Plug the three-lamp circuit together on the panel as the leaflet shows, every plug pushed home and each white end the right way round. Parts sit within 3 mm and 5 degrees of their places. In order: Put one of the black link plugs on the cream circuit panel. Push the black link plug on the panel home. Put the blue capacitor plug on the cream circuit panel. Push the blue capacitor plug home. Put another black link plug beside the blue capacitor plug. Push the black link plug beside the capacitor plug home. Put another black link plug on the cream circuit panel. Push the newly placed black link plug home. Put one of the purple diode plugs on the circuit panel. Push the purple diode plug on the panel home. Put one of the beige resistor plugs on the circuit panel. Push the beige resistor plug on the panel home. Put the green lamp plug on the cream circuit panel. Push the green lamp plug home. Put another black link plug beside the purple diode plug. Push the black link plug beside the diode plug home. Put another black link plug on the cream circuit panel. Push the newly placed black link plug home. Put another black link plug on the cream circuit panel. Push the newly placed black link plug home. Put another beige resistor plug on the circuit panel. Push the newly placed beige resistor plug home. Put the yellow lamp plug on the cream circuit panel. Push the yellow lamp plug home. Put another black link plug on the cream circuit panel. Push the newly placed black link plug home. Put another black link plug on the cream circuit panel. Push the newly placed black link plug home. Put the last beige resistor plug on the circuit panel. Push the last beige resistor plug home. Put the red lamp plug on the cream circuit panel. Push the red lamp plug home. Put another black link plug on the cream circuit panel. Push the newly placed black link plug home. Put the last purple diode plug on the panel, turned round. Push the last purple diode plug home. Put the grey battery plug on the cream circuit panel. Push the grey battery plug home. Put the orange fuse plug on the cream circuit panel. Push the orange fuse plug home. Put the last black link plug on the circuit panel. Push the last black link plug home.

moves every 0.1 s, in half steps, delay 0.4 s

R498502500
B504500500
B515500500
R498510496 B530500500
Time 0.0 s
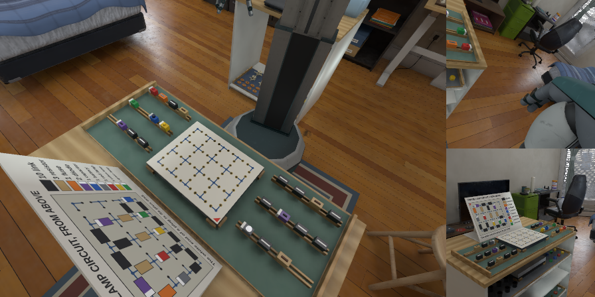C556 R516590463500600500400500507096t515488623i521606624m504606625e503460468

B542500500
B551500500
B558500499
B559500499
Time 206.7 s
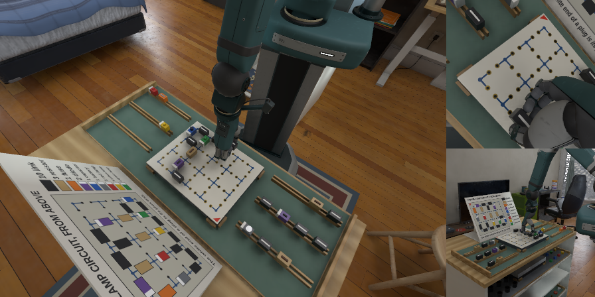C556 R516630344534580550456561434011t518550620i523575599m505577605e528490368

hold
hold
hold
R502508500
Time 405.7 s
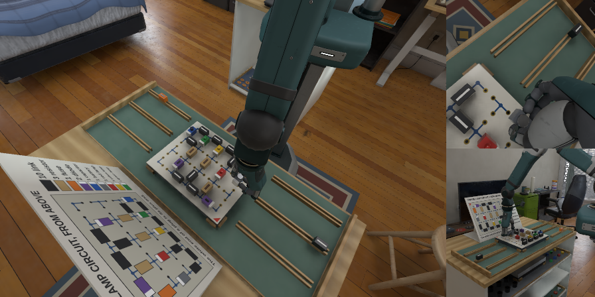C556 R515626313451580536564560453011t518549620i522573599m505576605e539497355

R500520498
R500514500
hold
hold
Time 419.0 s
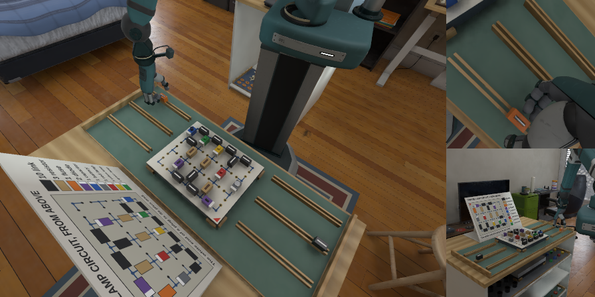C556 R454636402537580548452561437024t515535624i522573599m505576604e492504407

hold
hold
R500508502
hold
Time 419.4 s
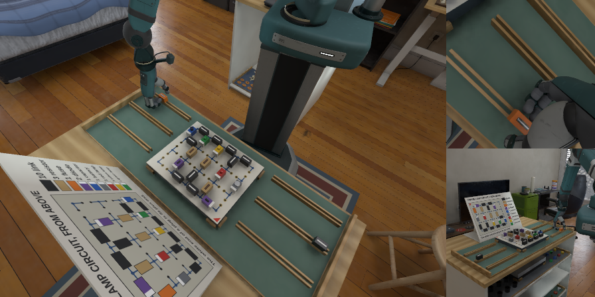C556 R454640403537580548452561437024t515535624i522573599m505576604e490506406

hold
hold
Rt501509498
Rt501510497
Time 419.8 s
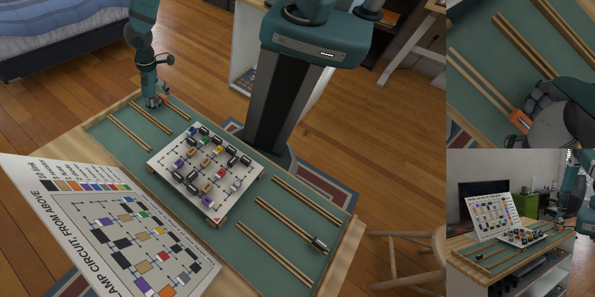C556 R454641403537580548452561437024t515535624i522573599m505576604e490507407

Rt502510497
Rt502509496
Rt502509496
Rt502509496
Rt502509496
hold
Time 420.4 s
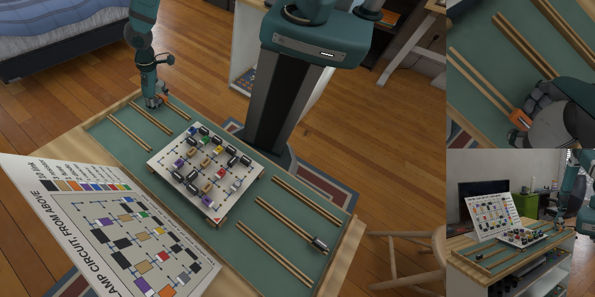C556 R454641403537580548452561437014t516545621i522573599m505576604e490507407

Rt501509495
hold
Rt501509495
hold
Rt499490504
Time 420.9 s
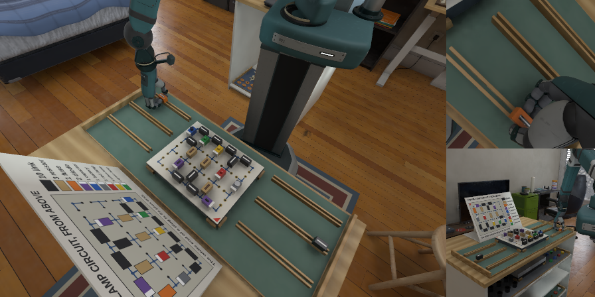C556 R454641403537580548452560437011t517550619i522574599m505577604e490506407

hold
Rt499490504
Rt499492503i500501500m500501500
Rt499499501
Rt500503500
Rt500505499
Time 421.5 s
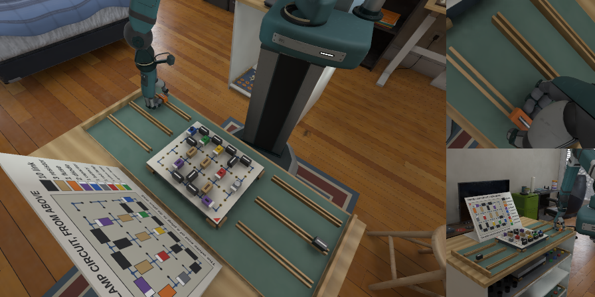C556 R454641403537580548452561437019t516541623i522573599m505576604e490507407

Rt500504499
hold
Rt500502499
hold
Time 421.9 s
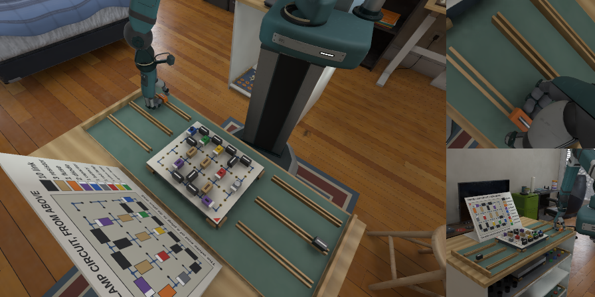C556 R454641403537580548452561437020t516541624i522574599m505577604e490507407

hold
R502506500
R502504498
R502502498
R504502500
hold
R502508502
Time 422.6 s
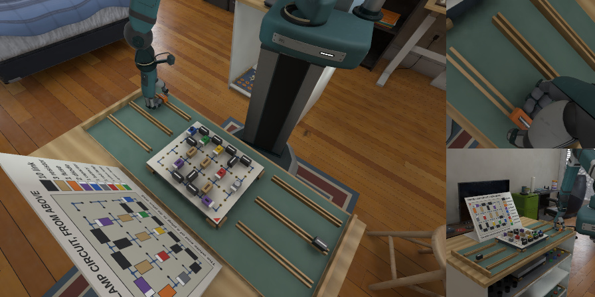C556 R454640403537580548452560437017t516544623i522574599m505577604e490506406

hold
hold
hold
Rt502510496
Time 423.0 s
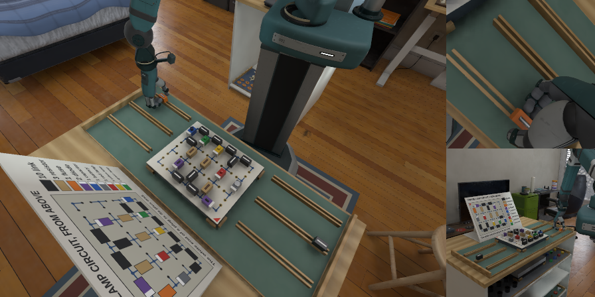C556 R455639403537580548452560437017t516544623i522574599m505577604e491505406

hold
Rt502509496
Rt502509495
Rt502509495i500499500m500499500
hold
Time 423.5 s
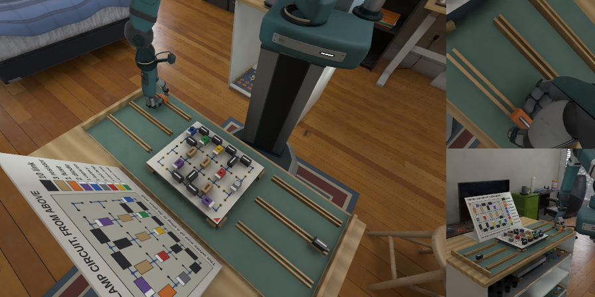C556 R455640403537580548452561437012t517550621i522575599m505577604e491505406

Rt502508496
hold
hold
hold
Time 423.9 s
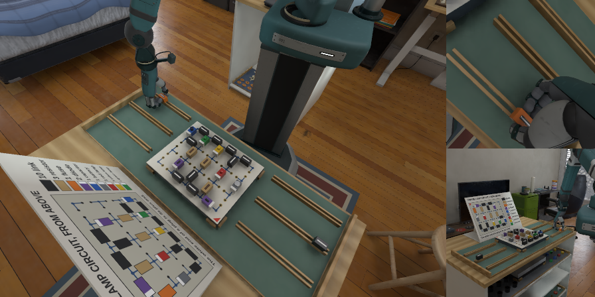C556 R455639403537580548452560437011t518551620i523575598m505578604e491505407

R500506500
R500504500
R500500500
R500496500
R500492500
R502488500
R502484500
R502480500
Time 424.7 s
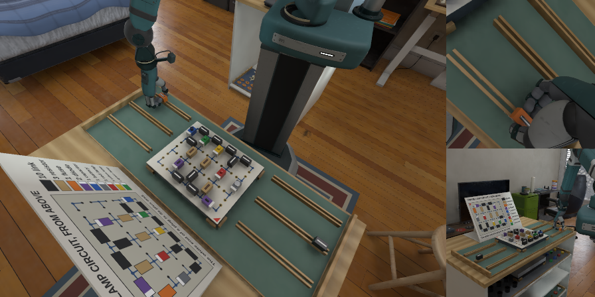C556 R455638403537580548452560437011t518551620i523576599m505578604e491504407

R502480498
R503480494500498500500
R505478489500496500500
R508480485500492500500
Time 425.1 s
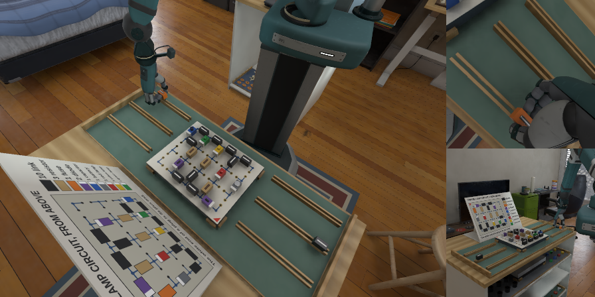C556 R455634403537580548452560437011t518551620i523576599m505578604e494500407

R512484480500490498500
R515490472500488498500
R518496464500486500500
R521500457500482500500
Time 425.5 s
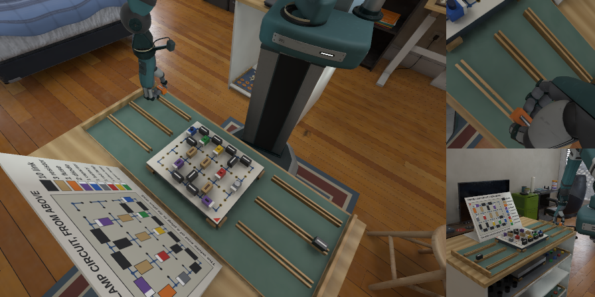C556 R456627401535580549453560436011t518551620i523576599m505578604e497495406

R524502453500478500500
R528506446500476500500
R531506440500474500500
R534506437500472500500
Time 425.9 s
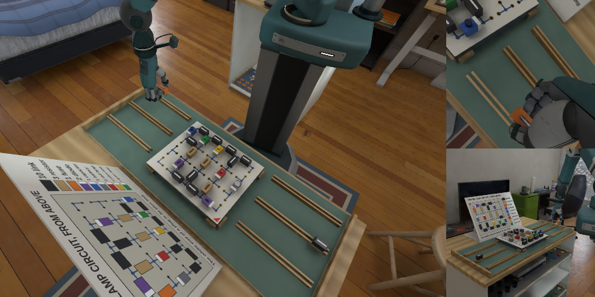C556 R460623393529580553461560430011t518551620i523576599m505578604e501493402

R536506437500472500500
R536506435500470500500
R536508431500470500500
R536508431500470500500
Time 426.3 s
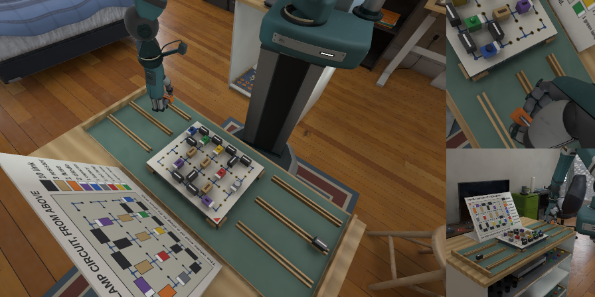C556 R466623380518580558476560424011t518551620i523576599m505578604e505491393

R536508431500470500500
R536508433500470500500
R536508433500470500500
R534508433500470500500
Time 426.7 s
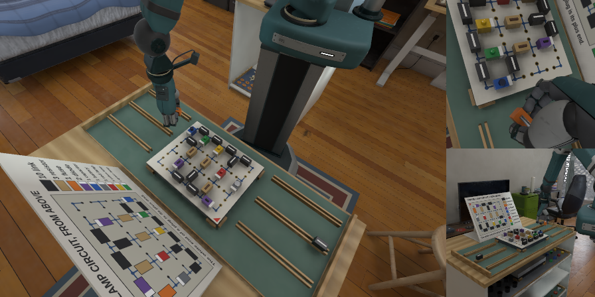C556 R474623365504580560495560420011t518551620i523576599m505578604e510491384

R534508435500470500500
R534508437500470500500
R534508437500470500500
R536510435500470500500
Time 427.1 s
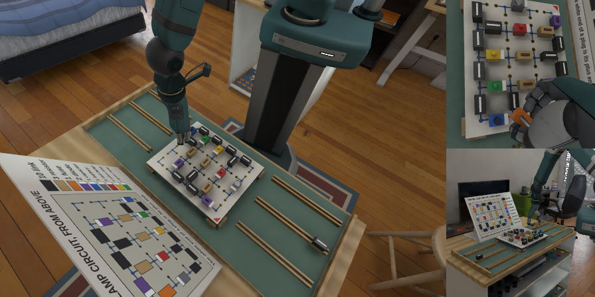C556 R480623352491580560511560421011t518551620i523576599m505578604e516492376

R538510433500470500500
R538508433500470500500
R536508435500470500500
R535508439500470500500
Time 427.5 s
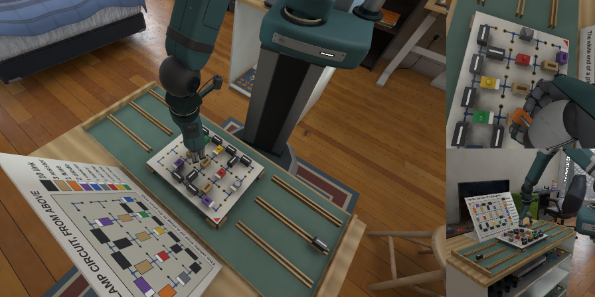C556 R487623338478580556529560426011t518551620i523576599m505578604e522494368

R533508441500472500500
R529508444500474500500
R526508448498476500500
R523510455498480500500
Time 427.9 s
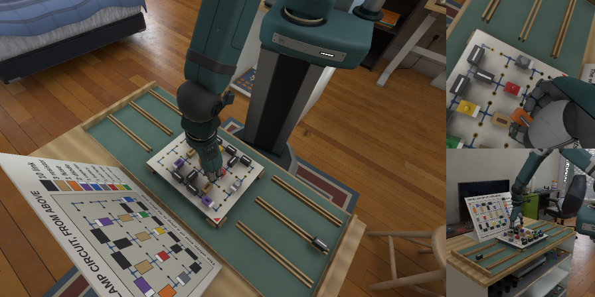C556 R496623321464580549548561436011t518551620i523576599m505578604e528497361

R519510461500482500500
R516508468500484500500
R515508474498486500500
R510510481498490500500
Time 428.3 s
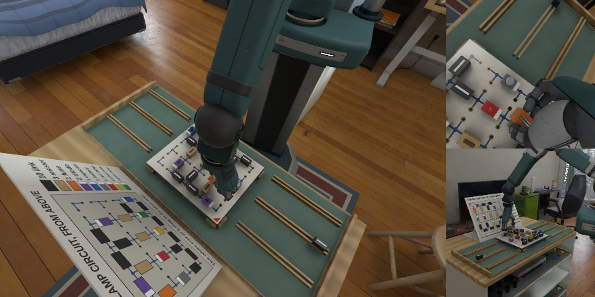C556 R501623311456580542558561445011t518551620i523576599m505578604e532501355

R506512485500494500500
R505520491500496500500
R501528496500496500500
R500532498
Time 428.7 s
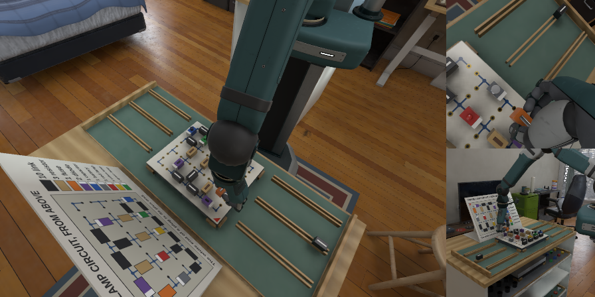C556 R505623304452580536563560452011t518551620i523576599m505578604e534503353

R500534498
R498534500
R498528500
R500520500
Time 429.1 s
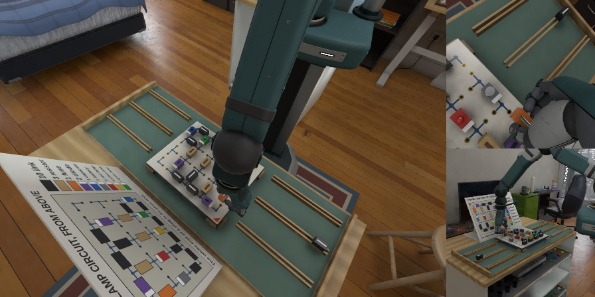C556 R505626302451580535565560454011t518551620i523576599m505578604e534506351

R500514500
hold
hold
hold
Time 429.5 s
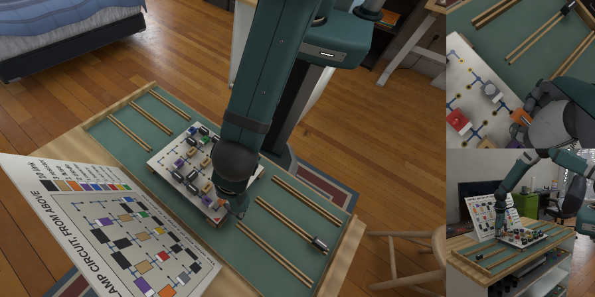C556 R505631302451580535565560454011t518551620i523576599m505578604e534509349

R500508502
R502508502
R502508502
R502508502
R500510502
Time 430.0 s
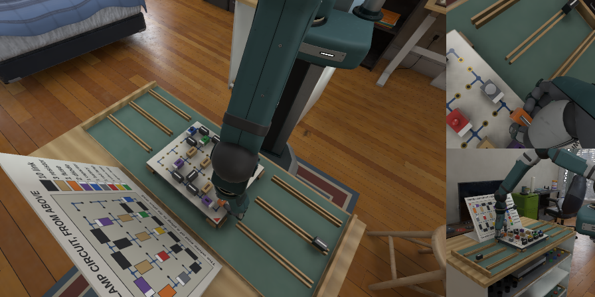C556 R505632302451580535565560454011t518551620i523576599m505578604e534509349

hold
R500512500
R500514500
R500516500
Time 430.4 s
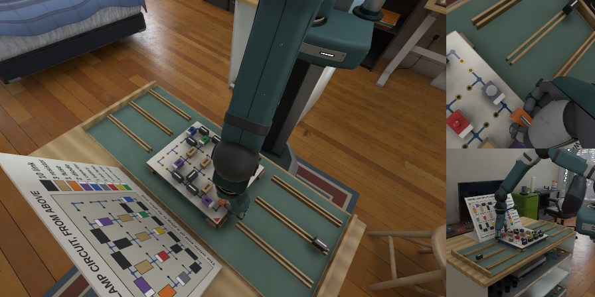C556 R506632302451580535565560454011t518551620i523576599m505578604e534509349

R500514500
R500514500
R500514502
hold
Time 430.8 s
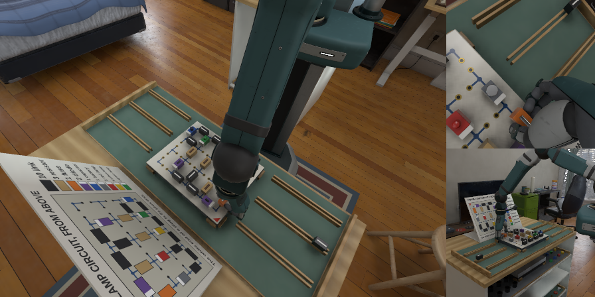C556 R506633302451580535565560454011t518551620i523576599m505578604e534510349

R498512500
hold
hold
hold
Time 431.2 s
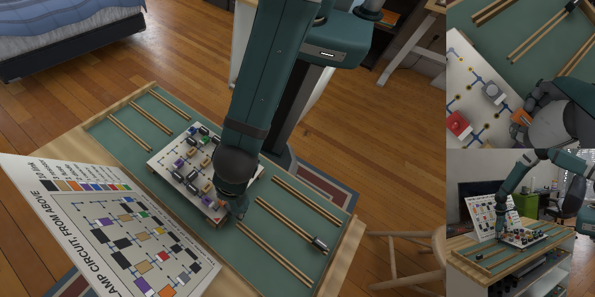C556 R505634302451580535565560454011t518551620i523575599m505578604e533510349

Rt498490504i500499500m500499500
Ri500499500m500499500
Rt498490504i500501500m500501500
Rt498492502i500501500m500501500
Rt499496501
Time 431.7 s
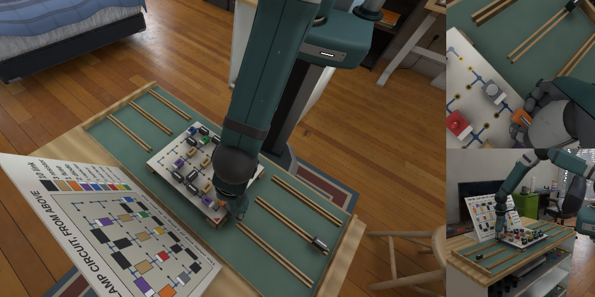C556 R505634302451580535565560454011t518551620i523575598m505578604e533511349

Rt500499500
Rt500502500
hold
hold
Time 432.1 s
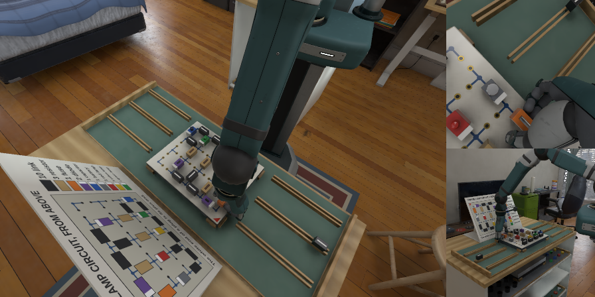C556 R505635302451580535565560454023t516539624i523575598m505578604e533511349

R502504500
R502502500t500499500
R502496500
R500490500
R504490498
R507492493
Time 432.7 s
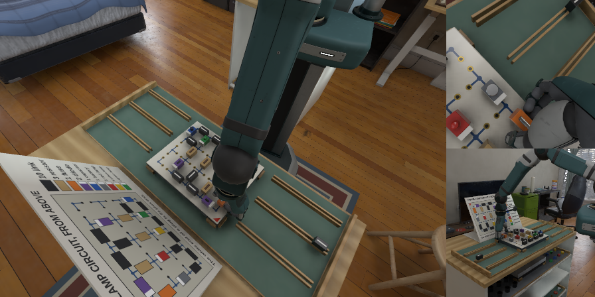C556 R506634302451580535565560454022t516540624i523575598m505578604e534510349

R515498488t500501500
R520506485
R519510488
R515508492
